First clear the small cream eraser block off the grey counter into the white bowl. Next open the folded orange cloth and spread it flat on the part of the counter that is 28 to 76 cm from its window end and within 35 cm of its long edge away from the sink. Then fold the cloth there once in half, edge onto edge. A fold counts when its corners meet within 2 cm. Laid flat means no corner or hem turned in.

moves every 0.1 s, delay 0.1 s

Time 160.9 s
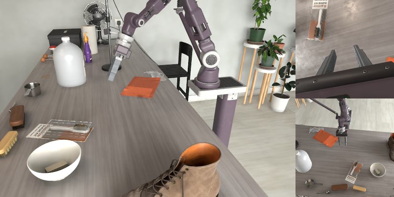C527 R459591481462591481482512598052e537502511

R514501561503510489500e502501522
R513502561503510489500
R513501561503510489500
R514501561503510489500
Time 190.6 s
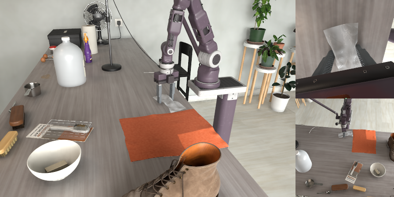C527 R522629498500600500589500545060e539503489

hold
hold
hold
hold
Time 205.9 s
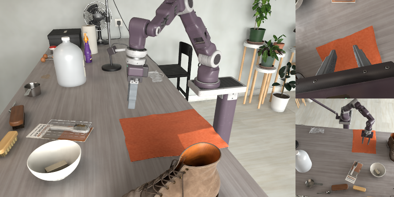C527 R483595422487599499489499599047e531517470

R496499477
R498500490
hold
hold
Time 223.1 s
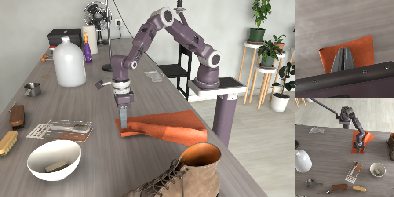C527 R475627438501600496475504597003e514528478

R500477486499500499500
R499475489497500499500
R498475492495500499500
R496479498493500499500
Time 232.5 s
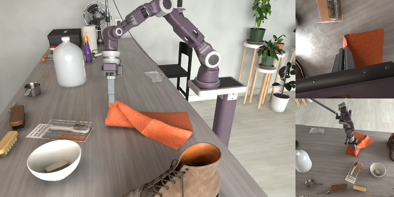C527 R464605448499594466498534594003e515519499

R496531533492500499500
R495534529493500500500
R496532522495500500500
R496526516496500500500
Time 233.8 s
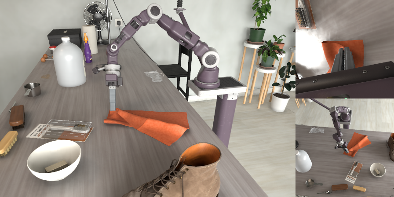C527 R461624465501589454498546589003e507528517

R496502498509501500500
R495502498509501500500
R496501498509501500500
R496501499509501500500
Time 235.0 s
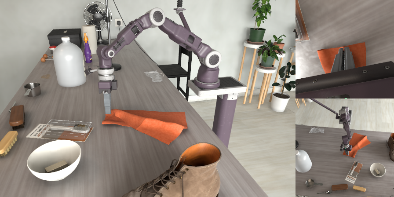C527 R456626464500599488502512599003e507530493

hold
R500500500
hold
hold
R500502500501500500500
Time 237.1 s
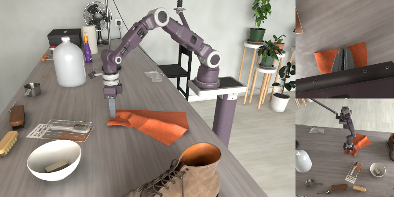C527 R463628462499600499500501600003e510529485

R550503490501496499500
R554503490500496499500
R555503490500496499500
R555502490500496499500
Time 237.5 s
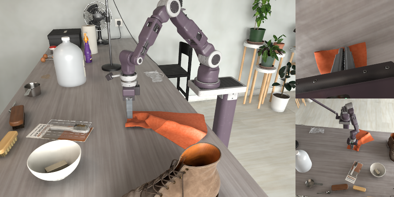C527 R482628458499600500495500600003e520519482

R557503490500496499500
R556503492500496499500
R556503493501496498500
R556503494501496498500
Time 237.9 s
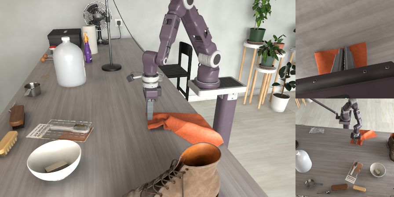C527 R504628455499600499489501599003e533511477

R557503495500497499500
R557502497500497499500
R557502499500497499500
R554503499501497499500
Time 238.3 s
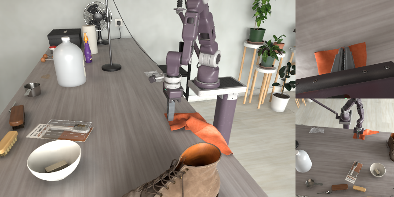C527 R526628453499600500485500599003e546506473

R552503499
R546502499500498498500
R539502500500498498500
R529503500500498499500
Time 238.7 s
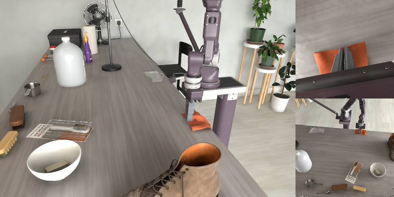C527 R545628452499600499482500598003e560504470

R522502500
R513502500
hold
hold
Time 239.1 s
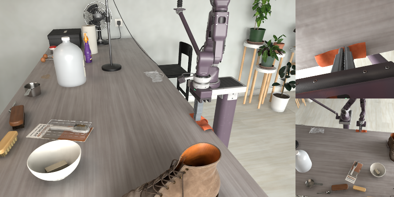C527 R552628452499600499481500598003e566503469

hold
hold
hold
hold
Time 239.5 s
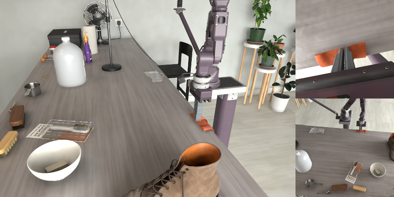C527 R552628452500600499481501598003e566503470

hold
hold
hold
hold
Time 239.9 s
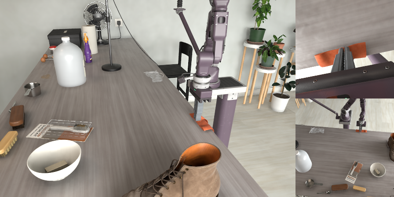C527 R552628452500600499481501598003e566503470

hold
hold
hold
hold
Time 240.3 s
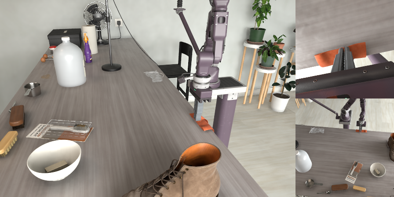C527 R552628452500600499481501598003e566503470

hold
hold
hold
hold
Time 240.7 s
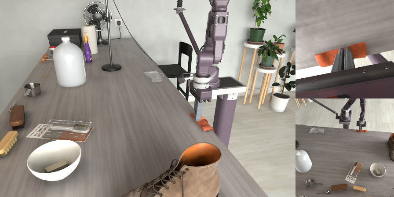C527 R552628452500600499481501598003e566503470

hold
hold
hold
hold
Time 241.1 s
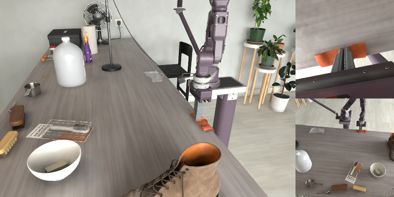C527 R552628452500600499481501598003e566503470

hold
hold
hold
hold
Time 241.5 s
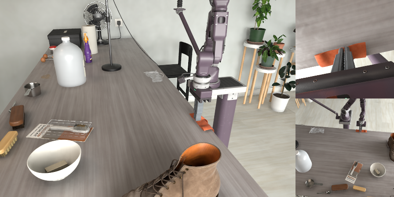C527 R552628452500600499481501598003e566503470

hold
hold
hold
hold
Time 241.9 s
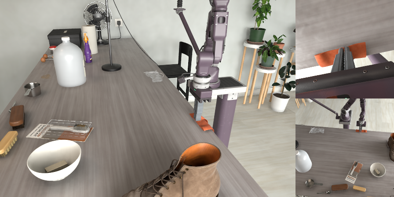C527 R552628452500600499481501598003e566503470

hold
hold
hold
hold
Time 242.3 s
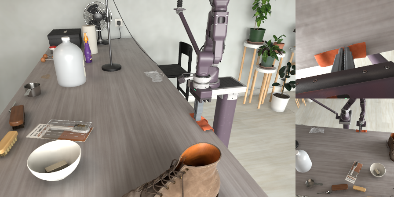C527 R552628452500600499481501598003e566503470

hold
R496502500
R488502498501500499500
R478503496
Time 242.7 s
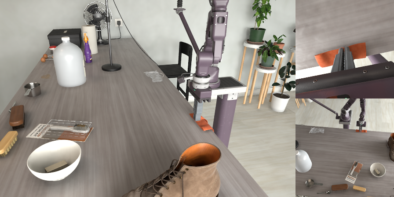C527 R551628452500600500481500598003e565503470

R468503494
R462502493
R459502492
R459503492
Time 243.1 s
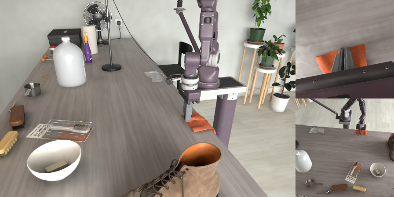C527 R539628450502600500481500598003e556505470

R458503492
R458502492
R458503492
R458503492
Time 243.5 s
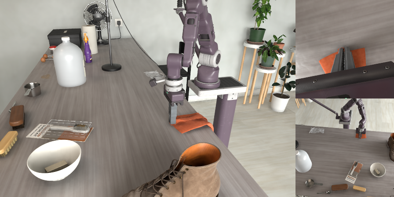C527 R523628446502600500481500598003e545508471

R458502493500499501500
R458503493
R459503493
R459503492
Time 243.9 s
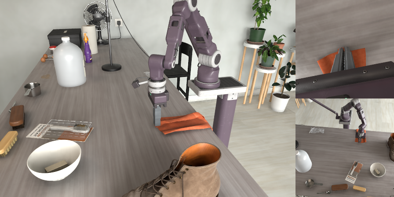C527 R507628443502600500480500598003e535513471

R458503492
R457503492
R458503492
R459503492
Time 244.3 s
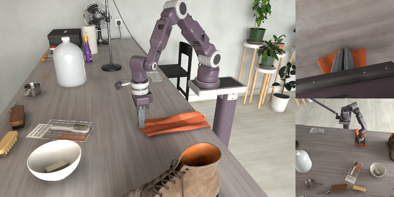C527 R490628440502600500480500598003e526520471

R461503493
R465503494
R472503495
R481503497
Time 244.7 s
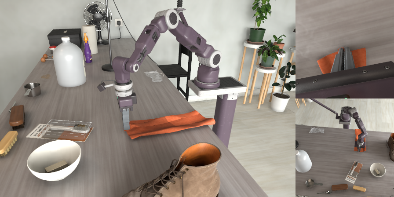C527 R476628437502600501480500598003e517529471

R490503499
hold
hold
R499503500
R500500500500500500500
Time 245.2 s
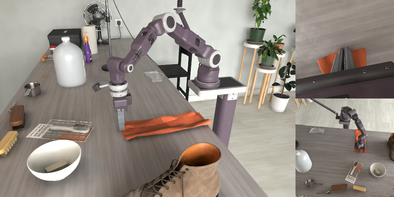C527 R473628436501600500480500598003e515532470

R501499500497500500500
R501497500494500500500
R502495500492500500500
R502494500491501500500
R503495500490500499500
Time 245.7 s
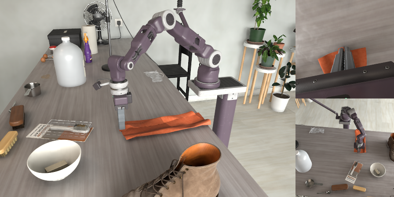C527 R473627436502600494480507598003e515529474

R503497501490500498500
R504498501490500498500
R504500501491500498500
R504501501491500498500
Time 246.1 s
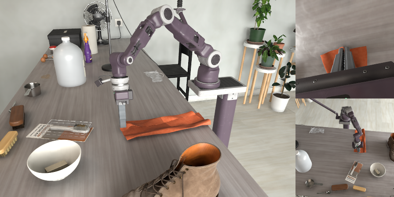C527 R474626436503598480480520596003e514526481

R505502501491500498500
R504502502491500498500
R504502501492500498500
R502501501495500499500
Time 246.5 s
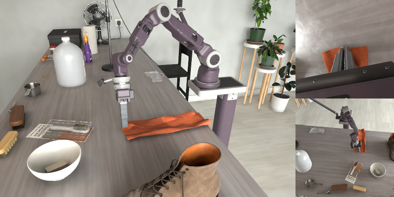C527 R476627437505595468481532593003e512525488

hold
hold
hold
R504494499500500499500
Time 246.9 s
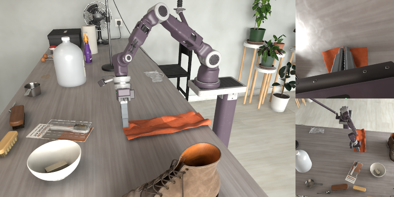C527 R477627437506593464481537591003e511525491

R508490499
R510495501499500499500
R510504503
R506506503
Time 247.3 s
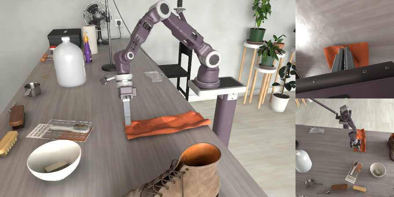C527 R480625437507593463482537591003e512523492

hold
hold
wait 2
R498502504501500500500
R496504507
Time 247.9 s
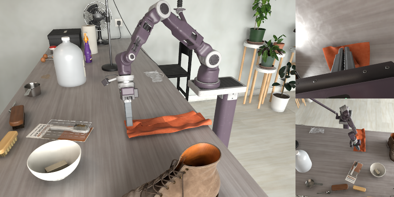C527 R481626438507593463482538591003e512523492

R497505506
R499506503
R500505500
R500503500
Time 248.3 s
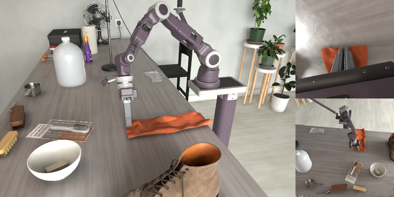C527 R480628440507593464482537591003e511524493

hold
hold
R504503499
R512503499
R523503498
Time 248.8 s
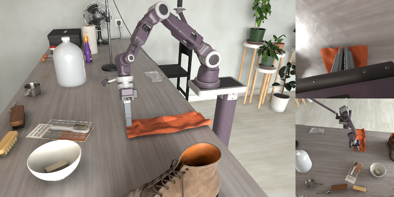C527 R480628440507593464482537591003e511524493

R533503497
R541503495
R549503495
R553502495500499499500
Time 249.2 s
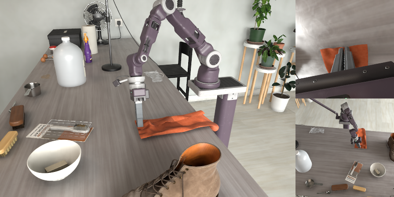C527 R493628438507593464482537591003e517519491

R556502496
R557502497
R557502499
R558502500
